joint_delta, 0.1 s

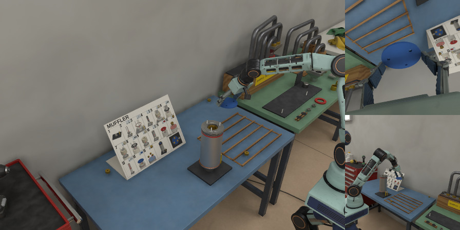R joints 40 31 63 93 -52 52 49, 653 19 294, 50 -9 -86, 18 98 0, 105. Torso joints 278. Base. Camera -152 1168 1144, 60 -56 -57, -69 -73 0

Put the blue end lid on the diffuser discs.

R466466511495526531520495
